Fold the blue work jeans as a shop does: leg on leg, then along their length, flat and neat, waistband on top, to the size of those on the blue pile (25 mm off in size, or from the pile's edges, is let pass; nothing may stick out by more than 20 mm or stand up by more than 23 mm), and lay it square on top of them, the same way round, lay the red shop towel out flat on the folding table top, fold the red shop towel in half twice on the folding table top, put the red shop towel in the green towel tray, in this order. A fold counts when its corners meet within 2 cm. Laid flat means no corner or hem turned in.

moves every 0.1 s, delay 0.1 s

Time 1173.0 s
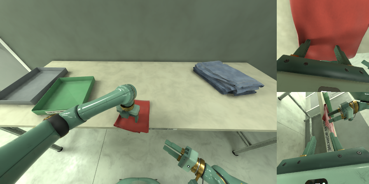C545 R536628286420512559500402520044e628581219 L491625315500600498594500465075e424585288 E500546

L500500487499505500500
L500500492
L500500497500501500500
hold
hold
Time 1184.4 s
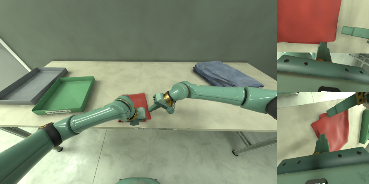C545 R519617328436577500423436499000e611553290 L508620313540590519591460498000e418591281 E500546

R501501488 L494498497488505490500
R501501489 L494498497488504490500
R501501489 L495498498489504491500
R501501493 L497498499493503494500
hold
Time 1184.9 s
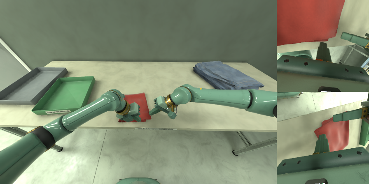C545 R519618323436577500423436499000e613553288 L505618313555584499584445500000e412591278 E500546

hold
hold
R498501499 L502501498
R496503497 L503503498
R496504497e497499503 L504504498
R497504497 L503504498
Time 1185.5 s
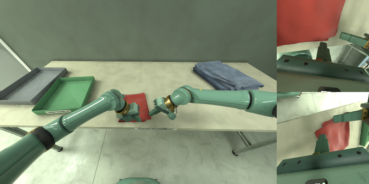C545 R519619322436577500423436499000e612553288 L506619312555584499584445500000e413591278 E500546

R498504497500499500500 L503504498
R498505496 L502503498
hold
hold
L500500499
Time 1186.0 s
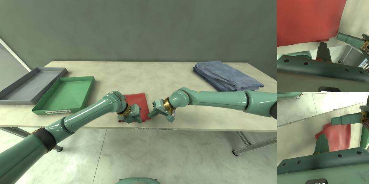C545 R518621321436577499423436499000e612554289 L507621311555584499584445500000e414592278 E500546

hold
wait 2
R500501499 L500501500
R500502499 L500503500
R500503499 L500504500
R500503500 L500503499
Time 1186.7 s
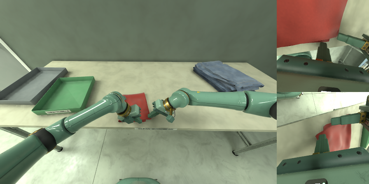C545 R518622321436577499423436499000e612554289 L507622311555584499584445500000e414593277 E500546

R500504500 L500503499
R499504499 L500504499
R499504499 L500504499
R500503499 L500504499
hold
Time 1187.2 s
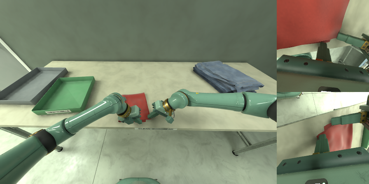C545 R518623321436577499423436498000e611555289 L507623312555584499584445500000e414593277 E500546

R500503500
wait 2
R499502499
R497502498
R496502498
R496502498
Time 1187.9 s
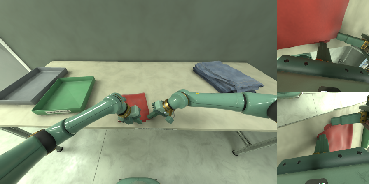C545 R517623321436577499423436498000e611555289 L507623312555583499583445500000e414593277 E500546

R496503498
R496503498
R496503498
R496503498
R496502498
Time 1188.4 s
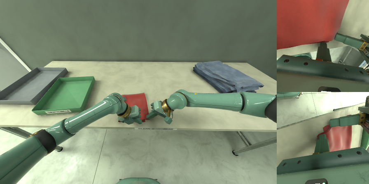C545 R515623321436577500423436498000e610556290 L507623312555583500583445500000e414593277 E500546

R496502498
R497502498
hold
hold
R499502498
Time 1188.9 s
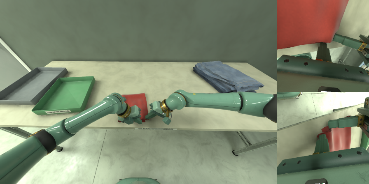C545 R514623320436577499423436498000e609556290 L507623312555583499583445500000e414593277 E500546

R497502498
R496502498
R496503498
R496503498
R496503497
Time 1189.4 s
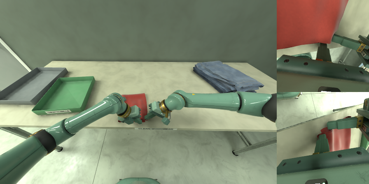C545 R513623319436577500423436498000e609556291 L507623312555583500583445500000e414593277 E500546

R496502497
R497502497
R497502498
R497503498
hold
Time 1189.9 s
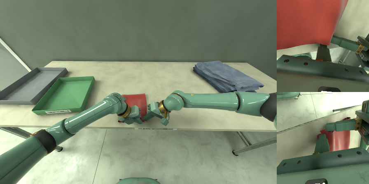C545 R511623319436577499423436498000e608556292 L507623312555583499583445500000e414593277 E500546

hold
hold
L499498498
L498491497
L498485497
L498483499500500499500
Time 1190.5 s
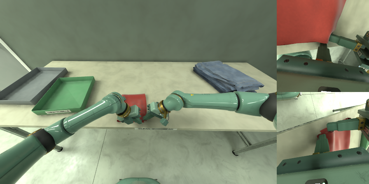C545 R511623318436577499423436498000e608556292 L506620310555584499584445500000e413592278 E500546

L499482502500500497500
L500483504500500496500
L501487506500500496500
L501492507500500496500
L503497512
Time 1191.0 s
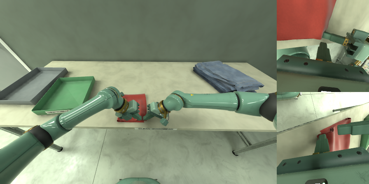C545 R511623318436577499423436498000e608556292 L506612313560580499580440500000e411589279 E500546

L504501515
L504505512
L502509507
L499509503
L498508500e501506494
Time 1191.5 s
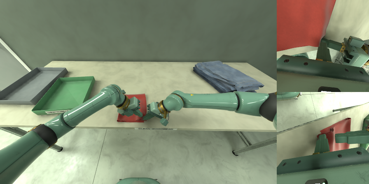C545 R511623318436577499423436498000e608556292 L508615318560580499580440500000e414590280 E500546

L496507499
L496506499
L495505500
L495505500
L494504500
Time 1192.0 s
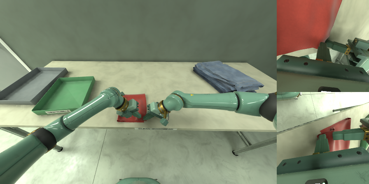C545 R511623318436577499423436498000e608556292 L505619318560580499580440500000e413592277 E500546

L493503500
L493502501
L493502501
L492502500
L492502499
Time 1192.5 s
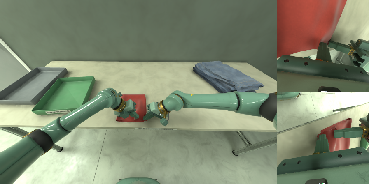C545 R511623318436577499423436498000e608556292 L502620318560580500580439500000e410592276 E500546

L492502500
L492502500
L493501500
L493500500
L496500500
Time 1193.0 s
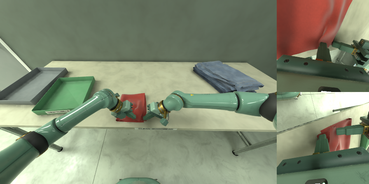C545 R511623318436577499423436498000e608556292 L498621318560580500580440500000e407591274 E500546

hold
hold
L502500500
L504500500
L505500500
L506500501
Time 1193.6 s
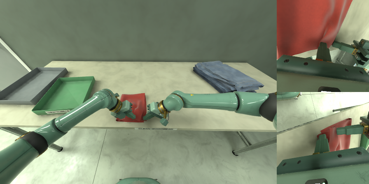C545 R511623318436577499423436498000e608556292 L498621318560580499580440500000e408592274 E500546

L505499500
L505499500
L505499500
L505500500
L504500500
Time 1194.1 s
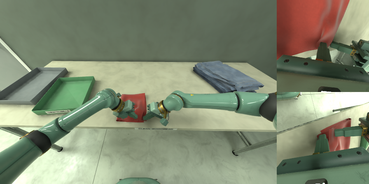C545 R511623318436577499423436498000e608556292 L501621318560580499580440500000e410592276 E500546

L504500500
L504500501
L505500501
hold
hold
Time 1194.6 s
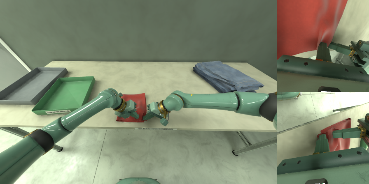C545 R511623318436577499423436498000e608556292 L504621319560580499580440500000e412592277 E500546

hold
L499493499
L497487499
L495486500
L493488500
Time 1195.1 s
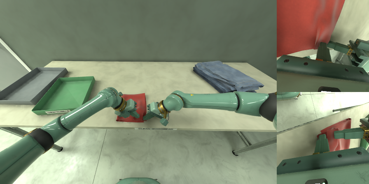C545 R511623318436577499423436498000e608556292 L503617319560580500580440500000e410590278 E500546

L491490500
L490490501
L487490501
L484492501
L482494501
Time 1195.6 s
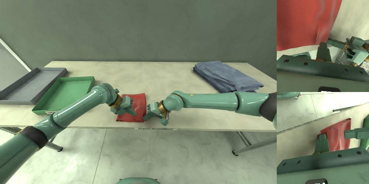C545 R511623318436577499423436498000e608556292 L497612319560580500580440500000e405587277 E500546

L482496500e488497494
L488498500
hold
hold
hold
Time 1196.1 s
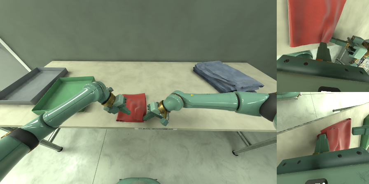C545 R511623318436577499423436498000e608556292 L491610319560580500580440500000e401586276 E500546

R502497499
R503492500
R504489501
R505489501
R506490502
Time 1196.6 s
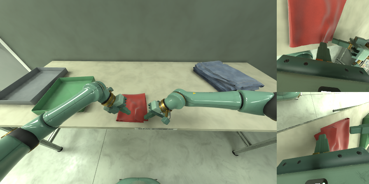C545 R513619319436577499423436499000e609554291 L491610319560580499580440500000e402586276 E500546

R506491503
R507491504
R507491505
R507492506
R507493506
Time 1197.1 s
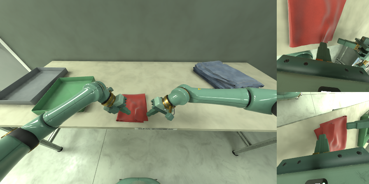C545 R516615321436577499423436498000e612551289 L491611319560580499580440500000e402586276 E500546

R505496504
hold
hold
hold
R498500499 L504500494
R497501499499500501500 L509501489500500499500
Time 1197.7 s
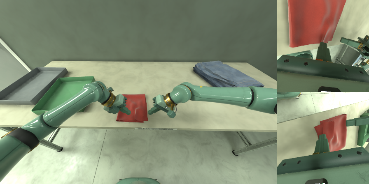C545 R517614322436577499423436499000e612551289 L491611319560580500580440500000e402586275 E500546

R496503498 L513502488500500498500
R497503498500500502500 L513502489500500498500
R497503498 L512502489
R497503499 L511502490500500498500
R497503499500500501500 L510503492
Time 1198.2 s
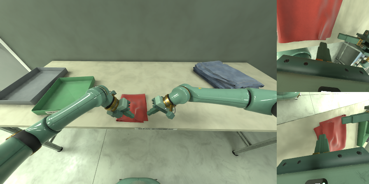C545 R515616322435576499424435499000e611553289 L498612313562578499578438500000e404589274 E500546

R497503499500501502500 L509504493500501498500
R498503499 L510504494500501498500
R498502499500500501500 L509504496500500498500
R498503500 L508504498
R498504500 L507505499500500499500
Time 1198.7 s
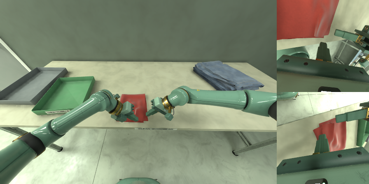C545 R514617321433574499426433499000e611555289 L503614310565576499576435500000e407592273 E500546

R499505500 L506506500
R499504499 L506508500
R498504499 L506510499
R498503499 L505511498
R499502500 L502508498
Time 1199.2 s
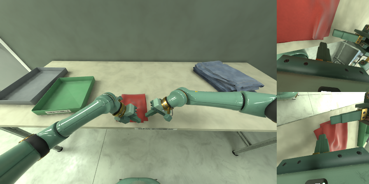C545 R513620321433574499426433499000e610556290 L506618310566575499575434500000e410595272 E500546

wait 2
L500499500
hold
R500501499 L500501500
R500503499 L500503500
R500504500 L500504499e502504496
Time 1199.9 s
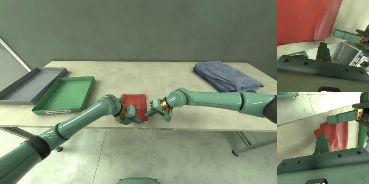C545 R513621321433574499426433499000e610557290 L506620310566576499576434500000e410595271 E500546

R500504500 L500504499
R500504500 L499505499
R500505500 L499505499
R500505500 L499504499
R500504500 L500504500
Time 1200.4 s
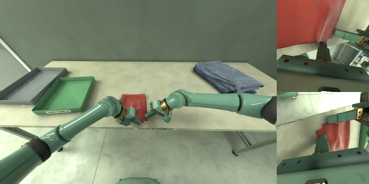C545 R513623322433574499426433499000e609558290 L506623310566575499575434500000e410597270 E500546

L500504500
hold
hold
L500502500
L500500500
L500498501
